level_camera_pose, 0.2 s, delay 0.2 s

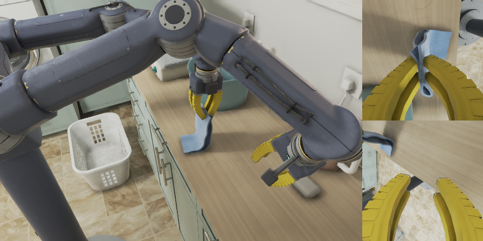R 165 549 486, -30 83 47, 45 56 -70, 41. L 33 612 784, -7 100 -3, -93 -7 -35, 2. Camera 740, -5 63 78, 100 7 0
R541637372470583547545556430041 L508653446493600497407493465002

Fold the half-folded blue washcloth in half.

R541637372470583547545556430040 L517659449509600503407509465002
